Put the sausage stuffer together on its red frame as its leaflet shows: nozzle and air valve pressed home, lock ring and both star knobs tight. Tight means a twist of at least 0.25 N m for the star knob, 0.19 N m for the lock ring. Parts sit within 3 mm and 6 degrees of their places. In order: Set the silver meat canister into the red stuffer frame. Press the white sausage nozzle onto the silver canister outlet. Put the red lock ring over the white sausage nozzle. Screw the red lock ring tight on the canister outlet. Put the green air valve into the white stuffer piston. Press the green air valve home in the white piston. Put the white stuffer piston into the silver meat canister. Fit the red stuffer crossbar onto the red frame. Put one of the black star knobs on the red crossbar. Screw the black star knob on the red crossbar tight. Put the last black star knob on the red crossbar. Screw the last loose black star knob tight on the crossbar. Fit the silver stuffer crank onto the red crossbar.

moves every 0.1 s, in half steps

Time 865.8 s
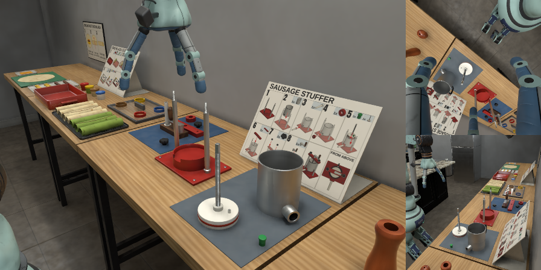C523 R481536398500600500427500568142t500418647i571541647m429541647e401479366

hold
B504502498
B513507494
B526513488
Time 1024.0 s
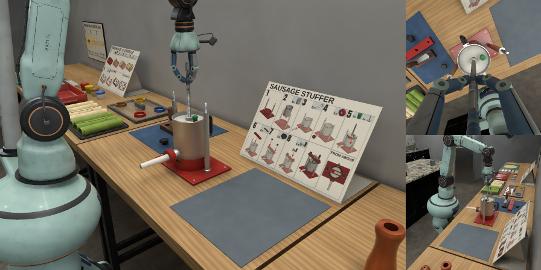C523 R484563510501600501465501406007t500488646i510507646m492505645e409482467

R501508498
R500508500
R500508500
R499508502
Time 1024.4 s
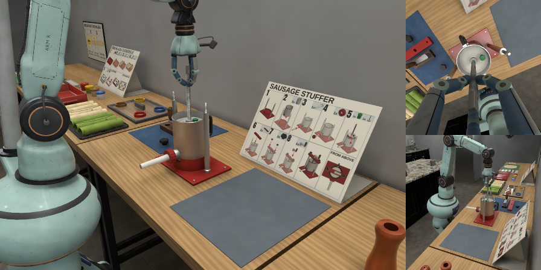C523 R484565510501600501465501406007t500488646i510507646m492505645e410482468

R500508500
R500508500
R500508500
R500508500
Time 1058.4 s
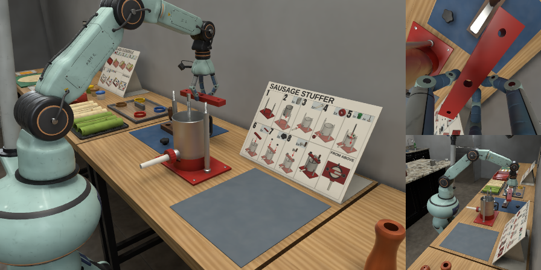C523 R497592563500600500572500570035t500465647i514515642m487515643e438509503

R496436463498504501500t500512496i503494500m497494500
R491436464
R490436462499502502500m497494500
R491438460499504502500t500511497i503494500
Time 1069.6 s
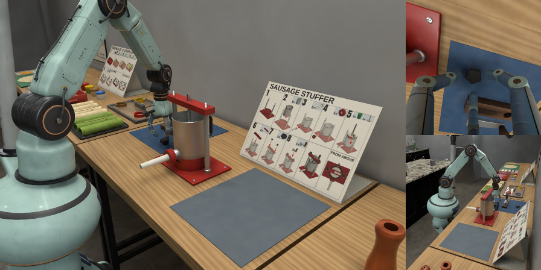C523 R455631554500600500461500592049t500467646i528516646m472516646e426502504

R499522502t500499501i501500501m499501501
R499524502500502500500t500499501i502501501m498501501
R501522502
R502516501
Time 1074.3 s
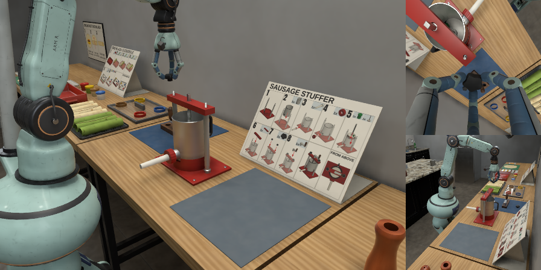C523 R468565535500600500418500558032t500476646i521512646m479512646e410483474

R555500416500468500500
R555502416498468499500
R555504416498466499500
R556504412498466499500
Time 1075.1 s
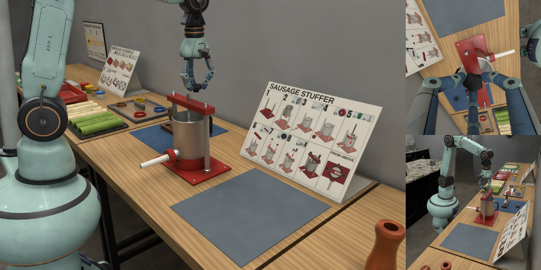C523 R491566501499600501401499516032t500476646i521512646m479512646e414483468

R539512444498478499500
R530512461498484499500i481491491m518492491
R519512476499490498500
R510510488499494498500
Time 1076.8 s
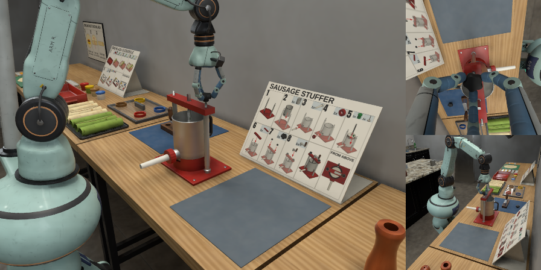C523 R499572492500600500400500502032t500476646i521512646m479512646e419484468

R499506502
R500506500
R501504498
R500504500
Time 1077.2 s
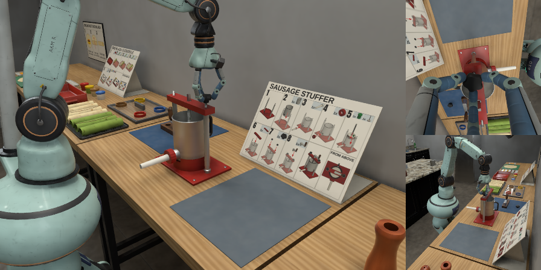C523 R499573492500600500400500502032t500476646i521513646m479512646e419484468

R500506500
R499506502
R500498500
hold
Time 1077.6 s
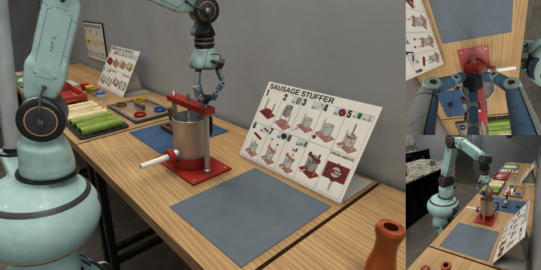C523 R499573492500600500400500502032t500476646i521513646m479512646e419484468

hold
hold
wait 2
R499502502
R500502500
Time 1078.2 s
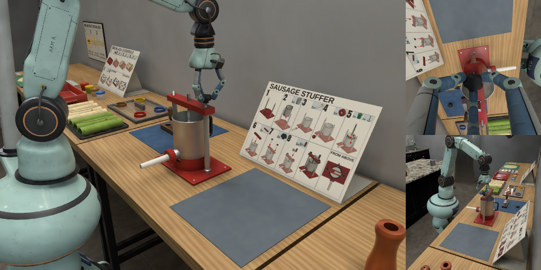C523 R499573492500600500400500502032t500476646i521512646m479512646e419484468

R500504500
hold
R500502500500508500500
R500502500500524500500
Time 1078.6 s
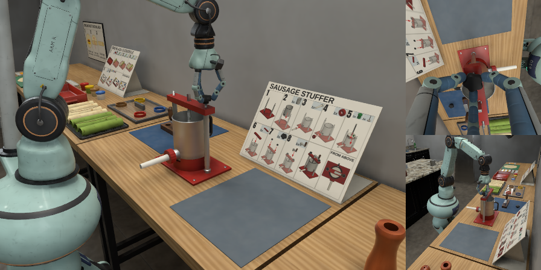C523 R499573492500600500400500507032t500476646i521512646m479512646e419484468

R500504500500538500500
R500504500500548500500t499513495i480491490m519492491
R500504500500562500500
R500504500500578500500
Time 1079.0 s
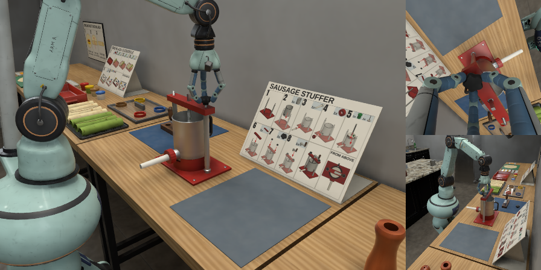C523 R499574492500600500411500546032t500476646i521513646m479512646e419485468

R500504500500588500500
R500504500502592501500
R500504500502594501500
R500504500500592500500
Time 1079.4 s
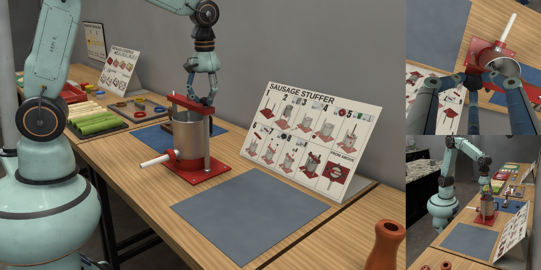C523 R499575492500600500461500592032t500476646i521512646m479512646e420485468

R499502502500592500500
R499504502500594500500
R499504502500592500500
R499504502500592500500
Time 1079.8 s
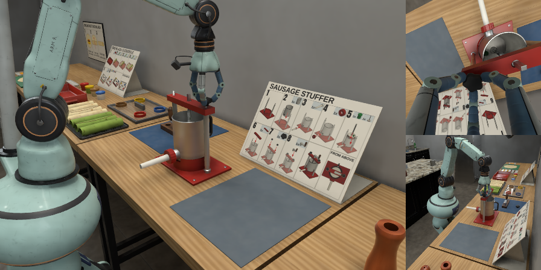C523 R499575492500600500529500596032t500476646i521512646m479512646e420485468

R499504502500594500500
R499502502500594500500
R499504502502592501500
R499504502502592501500
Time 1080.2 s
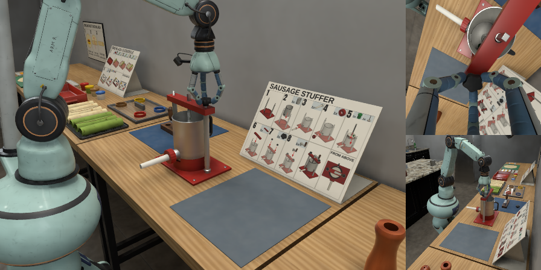C523 R499575492500600500584499554032t500476646i521512646m479512646e420485468

R499502502500594500500
R499504502499592502500
R499504502500592500500
R500502500500594500500
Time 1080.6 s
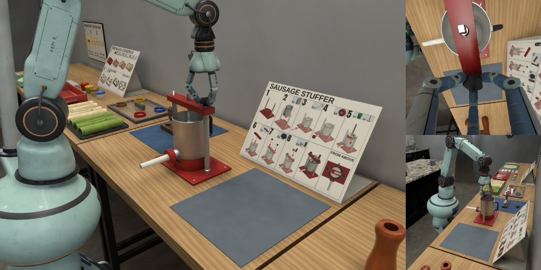C523 R499575492500600500599500488032t500476646i520513646m479513646e420485468

R499504502500592500500
R499504502500592500500
R500502500500594500500
R500504500502594501500
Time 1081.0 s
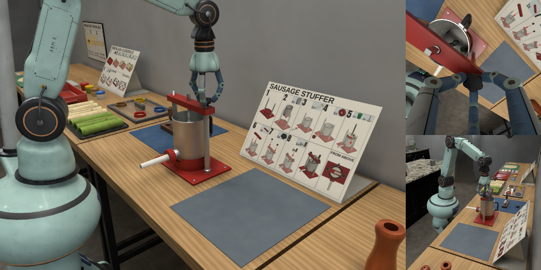C523 R499575492500600500568500427032t500477646i521513646m479513646e420485468

R500504500500592500500
R500504500500592500500
R499504502500594500500
R500502500500594500500
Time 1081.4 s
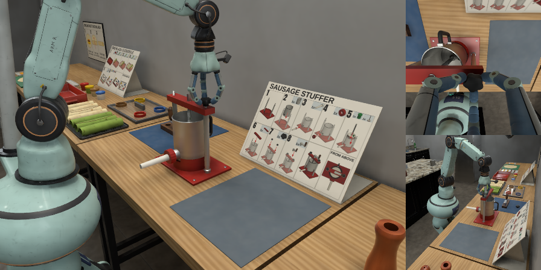C523 R499575492500600500505500400032t500477646i521513646m479513646e420485468

R500502500500592500500
R500504500500592500500
R500504500500594500500t499511495i480492490m519490490
R500504500500592500500
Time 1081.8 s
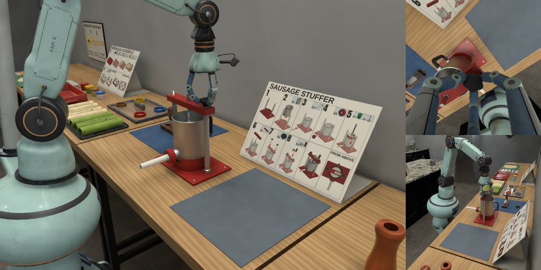C523 R499575492500600500439500420032t500477646i521513646m479513645e420485468

R499504502500580500500
R499502502500556500500t499511495i480492491m518491492
R500502500500532500500
hold
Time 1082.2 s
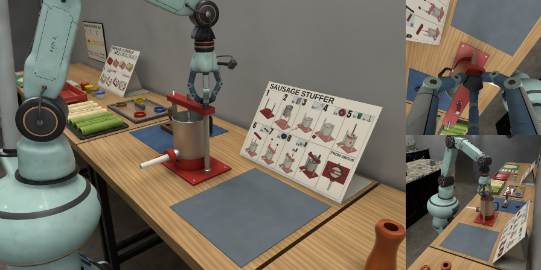C523 R499575492500600500415500447032t500477645i521513646m479513645e420485468

Rt499511496m519490491
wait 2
Rt500506498i489496496m510495496
Rt500500499i499500500m501500500
Rt500498500i502501500m498501500
Rt500496500i503502500m497502500
Rt500494500i505503500m495503500
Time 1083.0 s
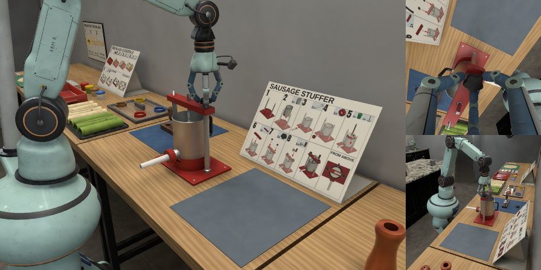C523 R499576492500600500415500447037t500474646i523514646m477514646e420485468

Rt500494500i505503500m494503500
Rt500496501m496502501
Rt500498501i502500501
R500500500500494500500
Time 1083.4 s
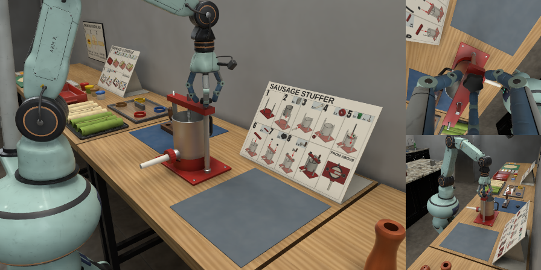C523 R499576492500600500416500446049t500468647i528517646m472517646e420485468

R500500500500480500500
R500500500500454500500
R500500500500424500500
R500500500500404500500
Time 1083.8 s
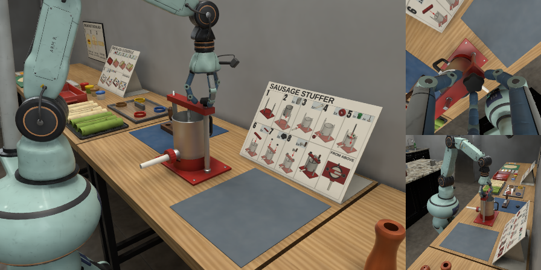C523 R499576492500600500445500416049t500468647i528516647m472517647e420485468

R500500500500396500500
R500500500500394500500
R500500500500396500500
R500500500500398500500
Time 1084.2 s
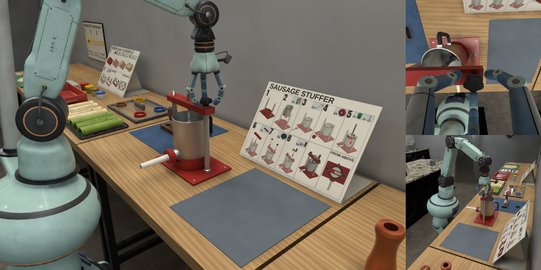C523 R499576492500600500521500402049t500468647i528516647m472517647e420485468

R500500500500396500500
R500500500500396500500
R500500500500396500500
R500500500500398500500
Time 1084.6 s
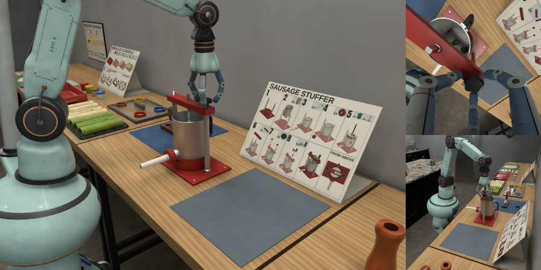C523 R499576492500600500583500445049t500468647i528516647m472517647e420485468

R500502500500396500500
R500502500500396500500
R500500500500396500500
R499500502500396500500
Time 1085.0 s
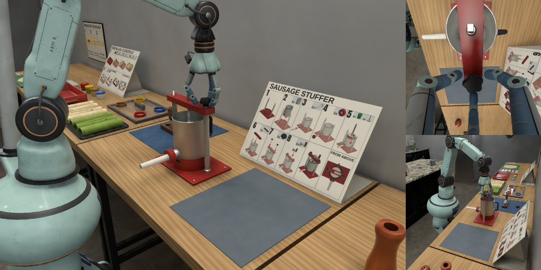C523 R499576492500600501599500510049t500468647i528516647m472517647e420485468

R499500502500398500500
R500500500500396500500
R501500498498398499500
R501500498498398499500
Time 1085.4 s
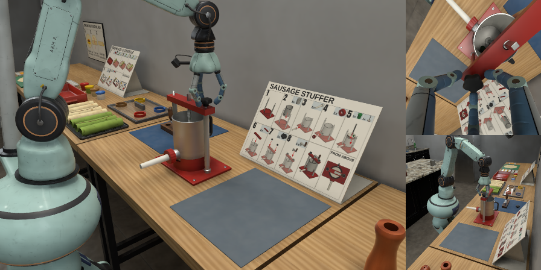C523 R499576492500600500556500583049t500468647i528516647m472517647e420485468

R500502500500398500500
R500502500500396500500
R500500500500396500500
R500498500500394500500
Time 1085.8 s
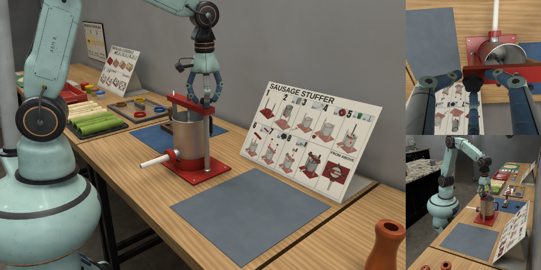C523 R499576492500600500482500598049t500468647i528516647m472517647e420485468

R500498500500396500500
R500500500500396500500
R500500500498398499500
R500500500498398499500
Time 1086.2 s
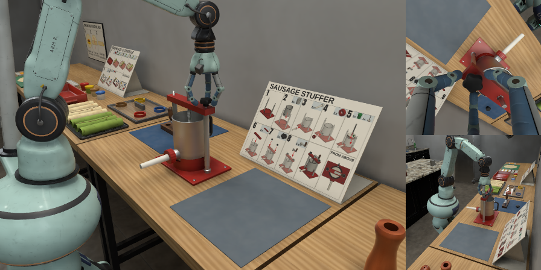C523 R499576492500600500418500557049t500468647i528516647m472517647e420485468

R500498500500394500500
R501500498500412500500
R501502498500442500500
R498502499500468500500
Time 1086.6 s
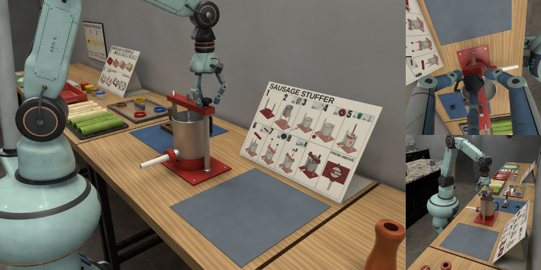C523 R499576491500600500400500504049t500468647i528516647m472517647e420485468

hold
hold
hold
Rt500505500i495497500m504497500
hold
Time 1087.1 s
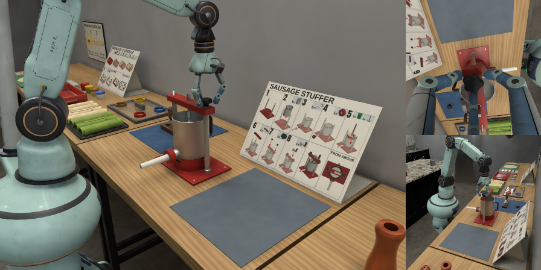C523 R498576492500600500400500502047t500469647i528516647m473516647e420485468

Rt500505500i495497500m504497500
Rt500505500i494497500m504497500
Rt500505500m504497500
Rt500501499i498499499m501499499
Rt500505498i493496497m506497498
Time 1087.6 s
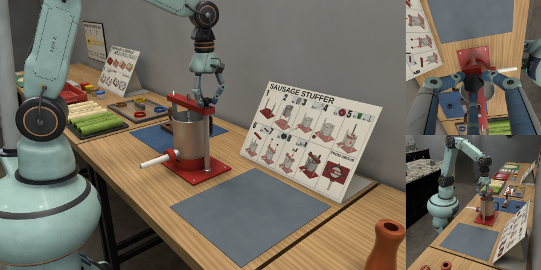C523 R498576491500600500400500502035t500474647i522512647m477513646e420485468

Rt500509496i488493494m511494495
Rt500512496i485492493m514492494
hold
Rt500511496i486492493
Rt500508497i489494495m510494496
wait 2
R500500500500506500500
R500502500500516500500
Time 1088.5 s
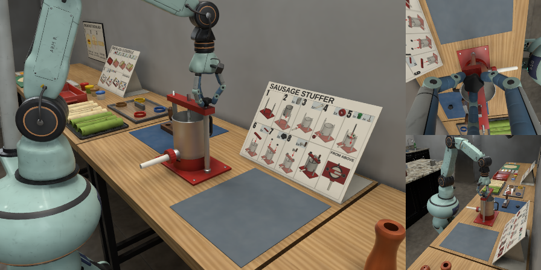C523 R498576491500600500400500505033t500475646i521512646m478513646e420485468

R500502500500530500500
R500504500500546500500
R500504500500558500500
R500504500500568500500t500509497i488493495m511493495
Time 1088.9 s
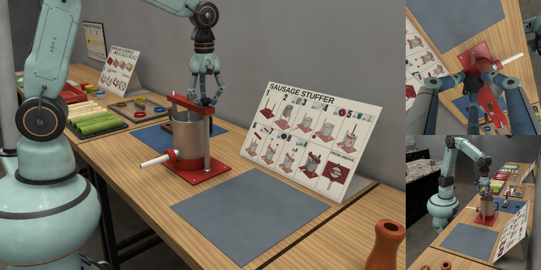C523 R498576492500600500409500541033t500475646i521512646m478513646e420485468

R500504500500574500500t500510496i487493494m512492494
R500502500500574500500t500511495i485492493m514491493
R500502500500574500500t500512495i484491492m515491493
R500504500500576500500
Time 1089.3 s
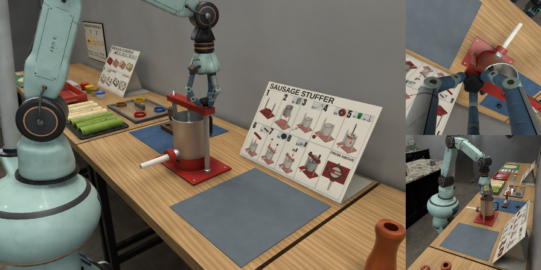C523 R499576492500600500444500583032t500476646i521511646m479512646e420485468

R500504500500576500500t500510496i486492493m513492494
R500502500499574502500t500512495i484492492m514491493
R500502500499574502500
R500504500500574500500i485492493
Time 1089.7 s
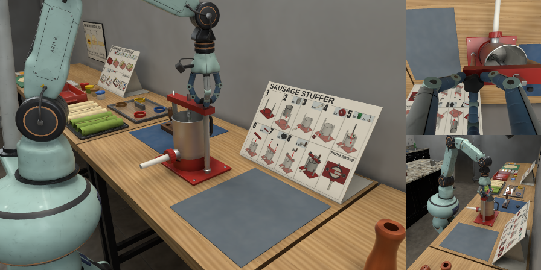C523 R499576492500600500496500600032t500476646i521511646m479512646e420485468

R500504500500574500500
R500502500500574500500
R500502500500574500500
R498504499500574500500
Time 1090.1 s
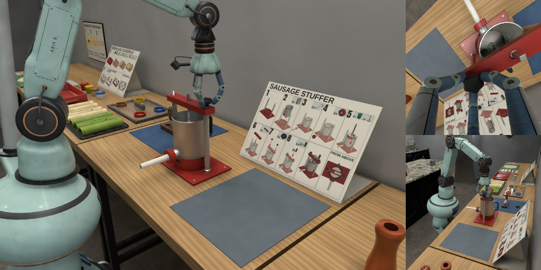C523 R499576492500600500544500590032t500476646i521511646m479512646e420485468

R498502499500574500500
R500502500500574500500
R500504500500574500500
R498504499500574500500
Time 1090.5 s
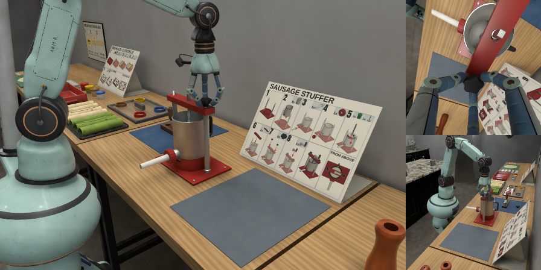C523 R499577492500600500588500547032t500476646i520512646m478512646e420485468

R498502499500574500500
R500502500500574500500
R500504500500574500500
R498502499500576500500
